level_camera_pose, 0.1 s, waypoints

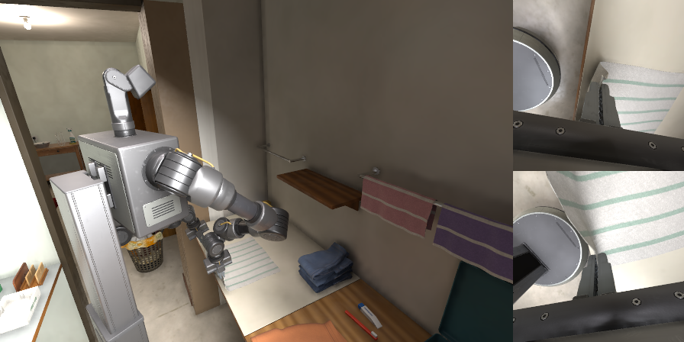R -196 800 914, 4 97 25, 89 -15 42, 2. L -321 798 1160, 26 95 15, 86 -30 42, 2. Base. Camera 874, -2 33 94, 100 5 0
R451700479504597525589485542002 L420699540526595515586470542002 B500500500

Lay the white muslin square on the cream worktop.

R456696481505596527589484542000 L426695543527595516585469541000 B499500500
